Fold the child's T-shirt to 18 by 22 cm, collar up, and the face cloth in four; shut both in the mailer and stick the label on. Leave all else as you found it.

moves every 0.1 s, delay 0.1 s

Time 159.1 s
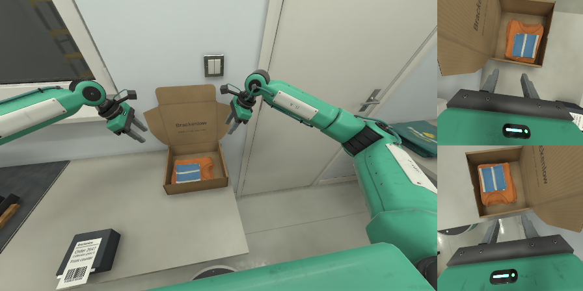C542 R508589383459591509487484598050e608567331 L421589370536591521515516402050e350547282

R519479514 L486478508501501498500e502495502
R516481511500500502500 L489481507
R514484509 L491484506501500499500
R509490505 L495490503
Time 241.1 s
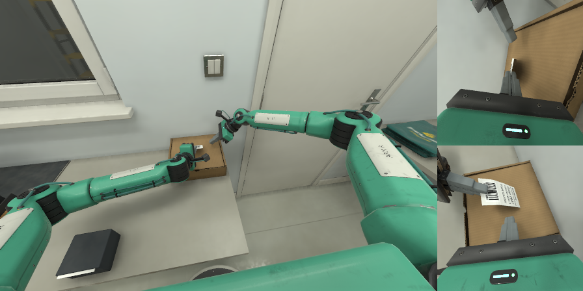C542 R486624396430572503495491599000e596561338 L468622384513539591506591460000e376596299

R488499502 L500507496
R487499502501500501500 L500507495
R488499502 L500506494
R487499502 L501506494
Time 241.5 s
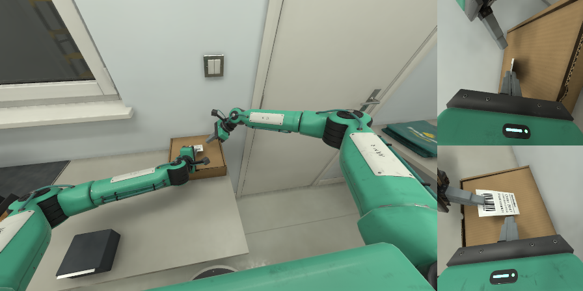C542 R481624398430571504495490599000e592562339 L468626383513539591506591460000e375598298

R486499502 L501507494
R485500502 L501507495
R483502502 L500506496
R482503503 L500507496e501501500
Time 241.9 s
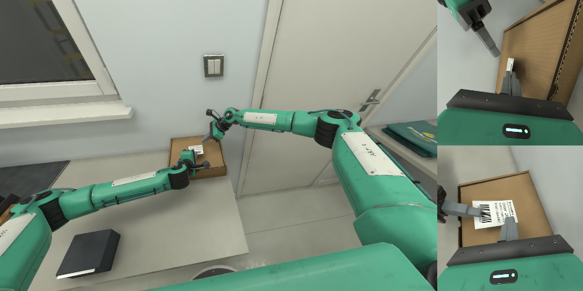C542 R474625399430571504495490599000e586563341 L468629381513539591506591460000e376600296

R482504502 L500508496
R484505501 L501507497
R487505500 L501506497
R490506500 L501504498
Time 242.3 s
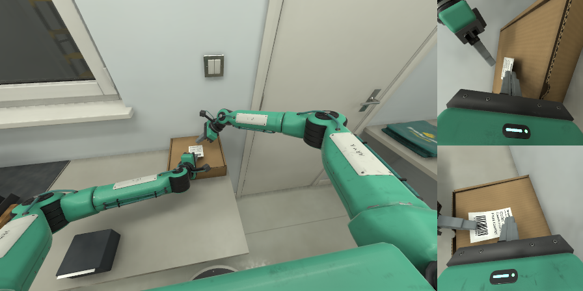C542 R467627401430571504495490599000e579564343 L469632380513539591506591460000e376601296

R493507500 L500502498
R495508499
R497508498
R499505499 L501499499
